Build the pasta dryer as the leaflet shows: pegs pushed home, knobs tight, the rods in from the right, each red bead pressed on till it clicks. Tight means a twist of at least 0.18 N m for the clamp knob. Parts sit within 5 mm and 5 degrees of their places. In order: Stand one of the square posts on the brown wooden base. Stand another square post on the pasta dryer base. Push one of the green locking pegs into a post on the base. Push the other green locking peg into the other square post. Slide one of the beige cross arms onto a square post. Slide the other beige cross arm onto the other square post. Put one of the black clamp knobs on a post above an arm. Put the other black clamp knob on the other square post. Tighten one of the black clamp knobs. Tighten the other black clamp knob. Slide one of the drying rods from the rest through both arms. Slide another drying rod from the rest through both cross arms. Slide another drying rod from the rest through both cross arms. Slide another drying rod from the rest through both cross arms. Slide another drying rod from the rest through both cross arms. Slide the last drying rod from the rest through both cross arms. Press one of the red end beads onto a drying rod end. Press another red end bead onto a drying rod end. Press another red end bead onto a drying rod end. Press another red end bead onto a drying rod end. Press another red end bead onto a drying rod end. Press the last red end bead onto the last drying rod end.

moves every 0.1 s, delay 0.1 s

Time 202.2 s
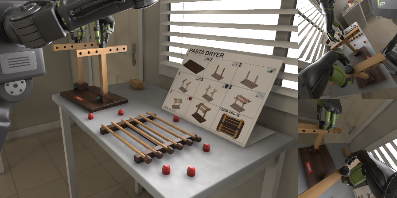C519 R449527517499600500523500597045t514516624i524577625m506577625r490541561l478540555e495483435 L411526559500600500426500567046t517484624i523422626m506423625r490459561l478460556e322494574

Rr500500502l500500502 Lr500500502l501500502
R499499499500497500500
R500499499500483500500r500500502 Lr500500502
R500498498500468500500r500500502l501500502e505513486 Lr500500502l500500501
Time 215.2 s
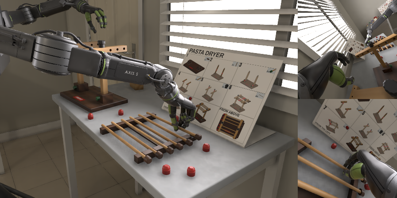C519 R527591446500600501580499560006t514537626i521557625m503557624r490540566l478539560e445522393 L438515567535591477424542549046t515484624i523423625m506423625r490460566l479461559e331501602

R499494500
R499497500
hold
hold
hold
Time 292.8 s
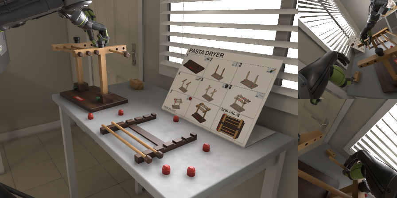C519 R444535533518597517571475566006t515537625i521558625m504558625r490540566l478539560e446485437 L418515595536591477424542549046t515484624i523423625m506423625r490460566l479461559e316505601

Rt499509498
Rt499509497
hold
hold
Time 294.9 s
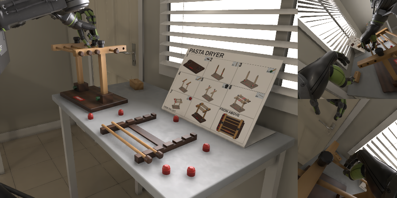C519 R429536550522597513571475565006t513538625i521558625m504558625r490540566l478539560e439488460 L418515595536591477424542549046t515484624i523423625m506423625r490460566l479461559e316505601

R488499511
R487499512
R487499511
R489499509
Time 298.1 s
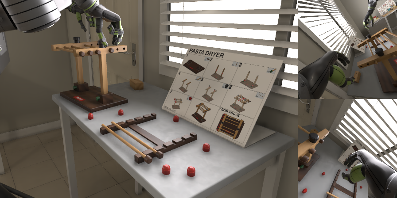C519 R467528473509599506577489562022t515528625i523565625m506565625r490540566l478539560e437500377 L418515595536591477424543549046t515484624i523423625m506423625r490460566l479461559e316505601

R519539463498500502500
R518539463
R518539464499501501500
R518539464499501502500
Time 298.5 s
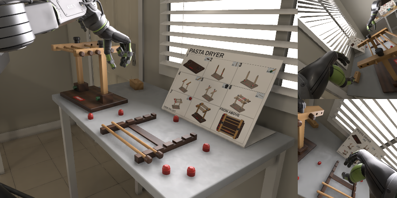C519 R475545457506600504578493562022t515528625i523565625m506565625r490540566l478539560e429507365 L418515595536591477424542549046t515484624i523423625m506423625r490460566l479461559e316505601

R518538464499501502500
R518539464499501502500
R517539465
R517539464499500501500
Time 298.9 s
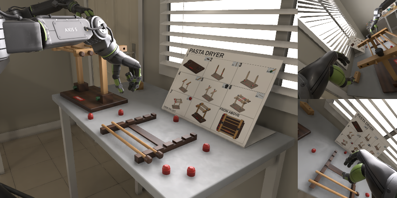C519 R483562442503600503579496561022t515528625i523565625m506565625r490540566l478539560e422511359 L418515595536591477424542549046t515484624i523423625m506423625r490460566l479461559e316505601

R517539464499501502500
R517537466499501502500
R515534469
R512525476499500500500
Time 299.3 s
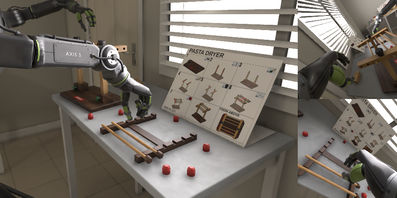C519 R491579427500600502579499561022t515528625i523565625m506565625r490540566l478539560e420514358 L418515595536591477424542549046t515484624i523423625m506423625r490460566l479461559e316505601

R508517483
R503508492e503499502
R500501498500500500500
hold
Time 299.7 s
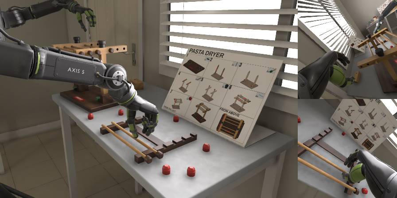C519 R495586421500600501579500561022t515528625i523565625m506565625r490540566l478539560e421514359 L418515595536591477424542549046t515484624i523423625m506423625r490460566l479461559e316505601

R499499500
hold
hold
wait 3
R498499501
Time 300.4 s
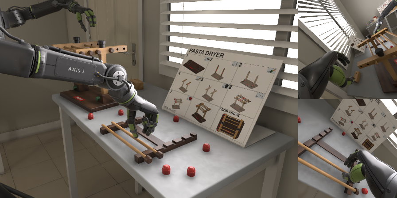C519 R495586421500600501579500561022t515528625i523565625m506565625r490540566l478539560e421514359 L418515595536591477424542549046t515484624i523423625m506423625r490460566l479461559e316505601

hold
hold
hold
R499506500
R499514501
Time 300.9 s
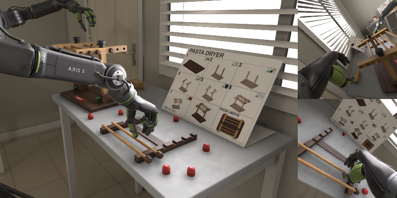C519 R494586421500600501579500561022t515528625i523565625m506565625r490540566l478539560e421514359 L418515595536591477424542549046t515484624i523423625m506423625r490460566l479461559e316505601

R499517501
R499515499500501500500
R500508499
hold
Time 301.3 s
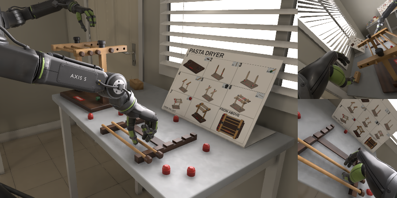C519 R494593422499600501580500560022t515528625i523565625m506565625r490540566l478539560e422516360 L418515595535591477424542549046t515484624i523423625m506423625r490460566l479461559e316505601

hold
hold
Rt500504500i499498500m499497500
hold
Rt500504500i499498500m499497500
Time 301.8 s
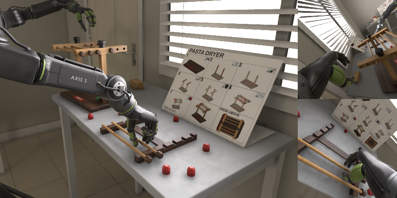C519 R494594422500600501580500560019t515530625i523564625m505564625r490540566l478539560e422516360 L418515595536591477424542549046t515484624i523423625m506423625r490460566l479461559e316505601

Rt500504500i499498500m499497500
Rt500505500i499498500m499497499
Rt500505500i500498500m499496499
Rt501505500i500498500m500496499
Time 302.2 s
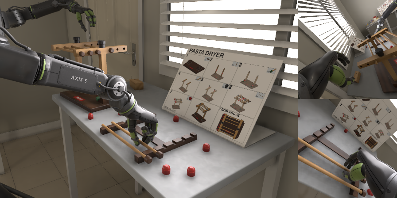C519 R494594422500600501580500560010t515535625i521562625m504560625r490540566l478539560e422516360 L418515595536591477424542549046t515484624i523423625m506423625r490460566l479461559e316505601

Rt501504499i500498500
Rt501507498i500498500m501497499
Rt501510497i500498500m500496499
Rt500510497i500498500m500496499
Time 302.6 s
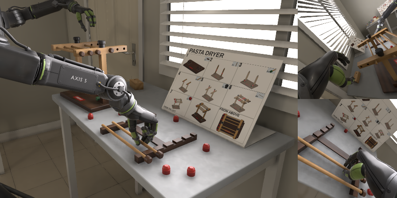C519 R494593422500600501580500560007t516538625i522560625m504559625r490540566l478539560e422516360 L418515595536591477424542549046t515484624i523423625m506423625r490460566l479461559e316505601

hold
Rt499510497
R499496499
R499493499
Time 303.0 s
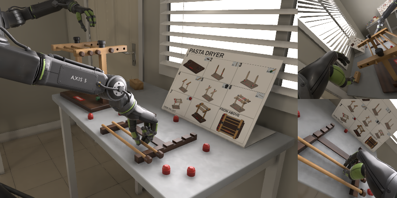C519 R494593422500600501580500560006t515539624i522560626m504560625r490540566l478539560e422516360 L418515595536591477424542549046t515484624i523423625m506423625r490460566l479461559e316505601

R499491500
R499492500
hold
R500497499
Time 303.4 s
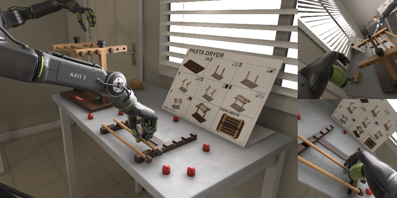C519 R494591422500600501580500560005t515539624i522561626m504560625r490540566l478539560e422515359 L418515595536591477424542549046t515484624i523423625m506423625r490460566l479461559e316505601

hold
hold
hold
hold
R499489500
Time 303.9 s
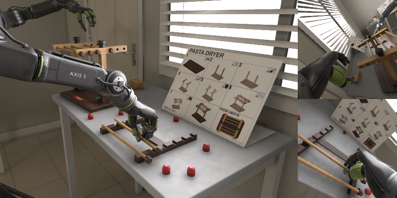C519 R494590422500600501580500560005t515539624i522561626m504560625r490540566l478539560e422515359 L418515595536591477424542549046t515484624i523423625m506423625r490460566l479461559e316505601

R500478503
R501468513500499500500
R502465525500498500500
R504463536501498500500
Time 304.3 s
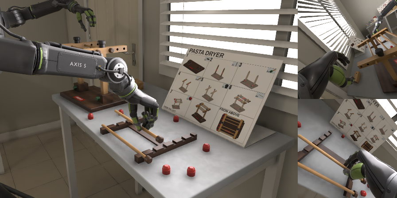C519 R495578427500600501579500561005t515540624i522561626m504560625r490540566l478539560e423513360 L418515595536591477424542549046t515484624i523423625m506423625r490460566l479461559e316505601

R505465542501497501500e522492519
R505466544500497501500e524492523
R505466543500497500500e524492525
R503466543500497500500e523493527
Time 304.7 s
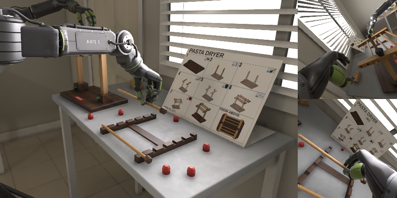C519 R498564446499600501576500565005t515540624i522561626m504560625r490540566l478539560e432510369 L418515595535591477424542549046t515484624i523423625m506423625r490460566l479461559e316505601

R504465543500497500500e524491530
R504466543501497500500
R504466543501497500500
R504467543500497500500
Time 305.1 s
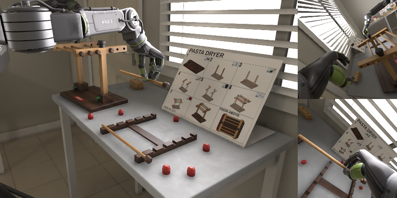C519 R499549465498600502573500568005t515540624i522561626m504560625r490540566l478539560e442506383 L418515595536591477424542549046t515484624i523423625m506423625r490460566l479461559e316505601

R504466543500497500500
R502469541501498500500
R499473538501498500500e511486535
R494482529e507488526
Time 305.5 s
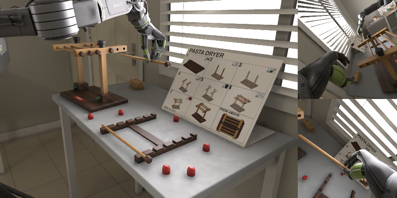C519 R501536483498600502570500571005t515540624i522561626m504560625r490540566l478539560e448500398 L418515595536591477424542549046t515484624i523423625m506423625r490460566l479461559e316505601

R490492518
R493498507
R497499501
hold
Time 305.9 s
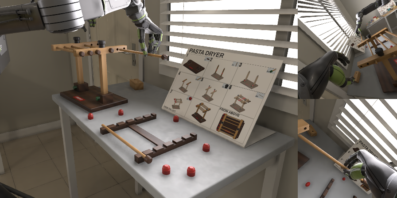C519 R498534489498600502570500571005t515540624i522561626m504560625r490540566l478539560e449499402 L418515595536591477424542549046t515484624i523423625m506423625r490460566l479461559e316505601

hold
hold
hold
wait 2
R500499497
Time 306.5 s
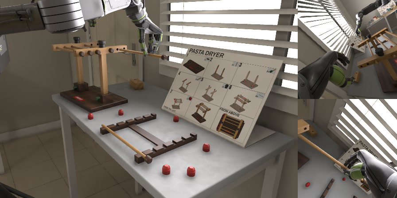C519 R498535489498600502570500571005t515540624i522561626m504560625r490540566l478539560e449499402 L418515595536591477424542549046t515484624i523423625m506423625r490460566l479461559e316505601

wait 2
R499499498
hold
R498499499
R495499501
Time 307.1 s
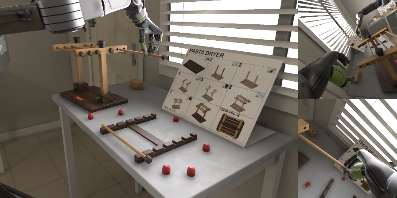C519 R498535488498600502570500571005t515540624i522561626m504560625r490540566l478539560e449499402 L418515595536591477424542549046t515484624i523423625m506423625r490460566l479461559e316505601

R493500503
R493500504
R493499504
R494499504
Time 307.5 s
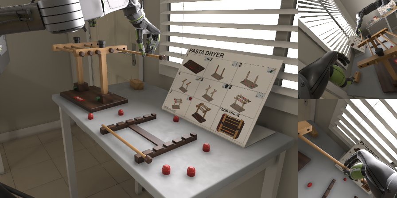C519 R495535490498600502570500571005t515540624i522561626m504560625r490540566l478539560e449499402 L418515595536591477424542549046t515484624i523423625m506423625r490460566l479461559e316505601

R495499504
R496499502
hold
hold
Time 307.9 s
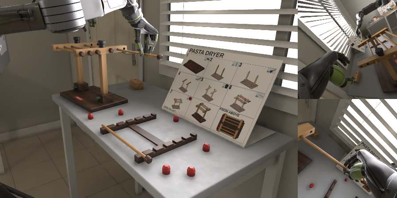C519 R494535492498600502570500571005t515540624i522561626m504560625r490540566l478539560e449499403 L418515595536591477424542549046t515484624i523423625m506423625r490460566l479461559e316505601

hold
R495499504
R490498510
R486498515500499500500
R483498517
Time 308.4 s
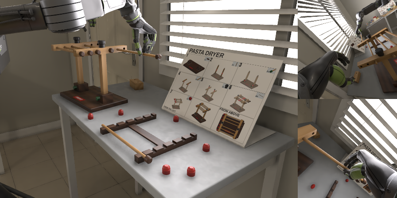C519 R491535495498600502570500571005t515540624i522561626m504560625r490540566l478539560e449498406 L418515595536591477424542549046t515484624i523423625m506423625r490460566l479461559e316505601

R479499521e502494516
R475499525
R473498527
R473498528
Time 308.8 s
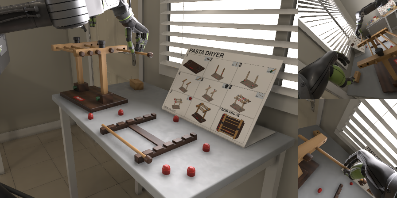C519 R482535505498600502570500572005t515540624i522561626m504560625r490540566l478539560e450496413 L418515595536591477424542549046t515484624i523423625m506423625r490460566l479461559e316505601

R475499526
R477499523
R482498517
R488498510e499495512
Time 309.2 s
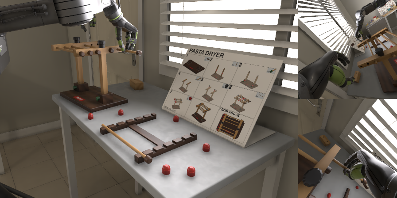C519 R471535517498600501569501572005t515540624i522561626m504560625r490540566l478539560e450495422 L418515595536591477424542549046t515484624i523423625m506423625r490460566l479461559e316505601

R494499504
hold
hold
hold
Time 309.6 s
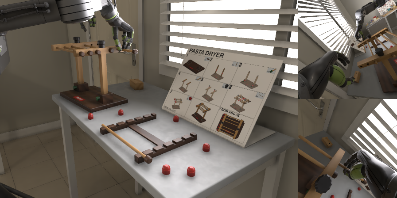C519 R469535519498600502570500572005t515540624i522561626m504560625r490540566l478539560e450494423 L418515595536591477424542549046t515484624i523423625m506423625r490460566l479461559e316505601

hold
hold
R499499499t499500500i500498500m500498499
Rt501500500i500500501m500499500
Rt500498500i500502500m500502500
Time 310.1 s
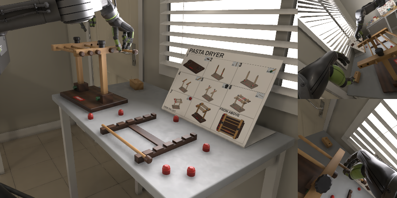C519 R469535519498600502570500572007t515538625i522561626m504560625r490540566l478539560e450494423 L418515595536591477424542549046t515484624i523423625m506423625r490460566l479461559e316505601

R499497499t500497499i500505499m500505500
R499490498t499490500i500507499m500508500
R498481499501500499500t500491500i501504500m501505500
R491477506502501497500i501500500m502501500
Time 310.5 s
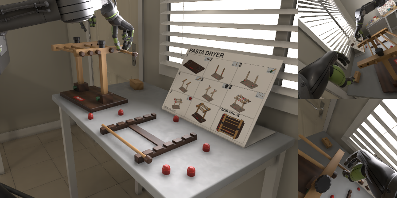C519 R469531519498600502570500572022t515530625i522567626m504567626r490540566l478539560e450492423 L418515595536591477424542549046t515484624i523423625m506423625r490460566l479461559e316505601

R482477516504502494500i501498500
R473485527506502492500
R466494534508503490500
R465501533508503490500m501500500e494494530
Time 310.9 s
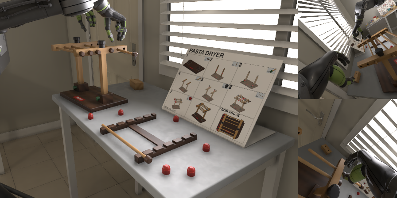C519 R459525531510599510571486569022t515528624i523565626m506566625r490540566l478539560e448488432 L418515595536591477424542549046t515484624i523423625m506423625r490460566l479461559e316505601

R469503528508502491500e493494529
R479508516505502494500e496501520
R488512504
R495509498i501500500
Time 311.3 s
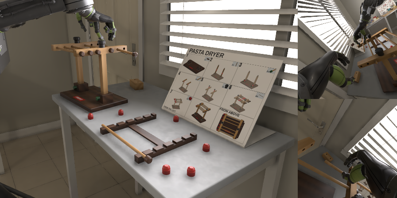C519 R450529539519597517571475565022t515528624i523565626m507566625r490540566l478539560e447488440 L418515595536591477424543549046t515484624i523423625m506423625r490460566l479461559e316505601

R499502498
hold
hold
hold
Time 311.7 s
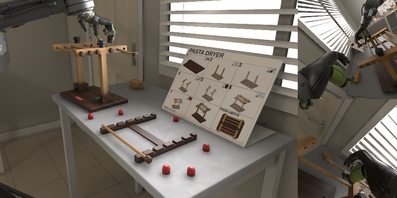C519 R450529539519597517571475565022t515528624i524565626m507566625r490540566l478539560e447488440 L418515595536591477424542549046t515484624i523423625m506423625r490460566l479461559e316505601

R500505499
R502510500
R503512500
R502510500
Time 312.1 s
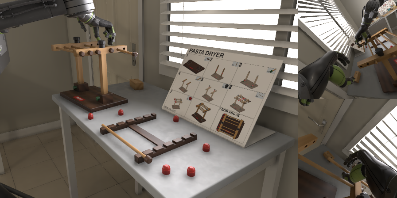C519 R450533540519597517571475565022t515528624i524565626m507566625r490540566l478539560e447491441 L418515595536591477424542549046t515484624i523423625m506423625r490460566l479461559e316505601

R500506500
hold
hold
hold
Rt499503501i498498500m499497500
